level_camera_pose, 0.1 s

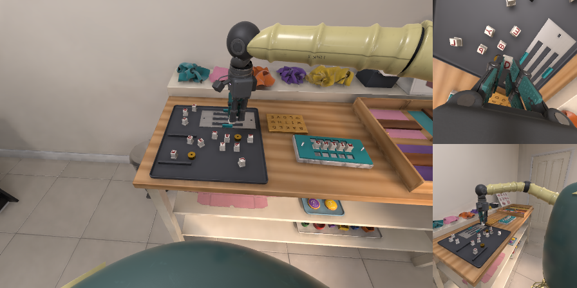R 68 404 517, -1 100 1, -17 -1 99, 15. Camera 1353, 0 73 68, 100 0 0
R517601379499600501483499599015

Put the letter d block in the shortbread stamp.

R532601378500600500452500588009
